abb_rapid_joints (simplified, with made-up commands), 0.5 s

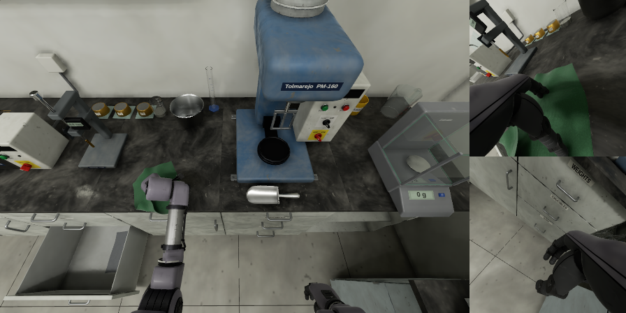R joints -46 0 132 0 -74 0, 132 -270 757, -43 0 -90, 90 0 -43, 41, tips 15 19 124, 23 75 125, 5 75 125, -11 40 66, -27 38 59. L joints 14 -6 88 -33 -77 48, 536 308 835, 0 0 -100, -67 -74 0, 96, tips 15 13 123, 26 -104 125, 5 -106 126, -11 -40 66, -27 -38 60. Torso joints 470. Base. Head 0 57. Camera 230 0 1570, 54 0 -84, 0 -100 0
T_ROB_R: MoveAbsJ [-45.8,0.1,131.7,0.3,-74.5,0.0], v10, fine, tool0;
T_ROB_R: g_MoveTo 41.4;
T_ROB_R: Set_thumb [15.3,18.9,124.3];
T_ROB_R: Set_index [23.1,75.5,125.1];
T_ROB_R: Set_middle [5.0,75.1,125.3];
T_ROB_R: Set_ring [-11.3,40.2,66.1];
T_ROB_R: Set_little [-27.1,37.8,59.1];
T_ROB_L: MoveAbsJ [13.8,-5.7,88.3,-32.8,-76.9,48.2], v10, fine, tool0;
T_ROB_L: g_MoveTo 96.0;
T_ROB_L: Set_thumb [14.8,12.6,122.7];
T_ROB_L: Set_index [25.8,-104.2,124.9];
T_ROB_L: Set_middle [5.0,-105.7,125.5];
T_ROB_L: Set_ring [-11.3,-40.2,66.2];
T_ROB_L: Set_little [-27.0,-37.6,59.6];
Set_torso [469.9];
Set_base [0.0,0.0,0.0];
Set_head [-0.1,57.4];

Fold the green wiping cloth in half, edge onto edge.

T_ROB_R: MoveAbsJ [-45.8,0.2,131.8,0.4,-74.5,0.1], v10, fine, tool0;
T_ROB_R: g_MoveTo 41.7;
T_ROB_R: Set_thumb [15.5,18.4,124.8];
T_ROB_R: Set_index [23.1,75.3,125.1];
T_ROB_R: Set_middle [5.0,75.1,125.6];
T_ROB_R: Set_ring [-11.6,40.1,65.7];
T_ROB_R: Set_little [-27.1,37.7,59.2];
T_ROB_L: MoveAbsJ [17.9,-6.7,80.9,-40.5,-86.2,68.6], v80, fine, tool0;
T_ROB_L: Set_thumb [14.7,12.4,122.8];
T_ROB_L: Set_index [26.1,-106.5,124.5];
T_ROB_L: Set_middle [5.0,-104.2,126.2];
T_ROB_L: Set_ring [-11.3,-40.2,66.3];
T_ROB_L: Set_little [-27.0,-37.6,59.9];
Set_head [0.1,57.4];
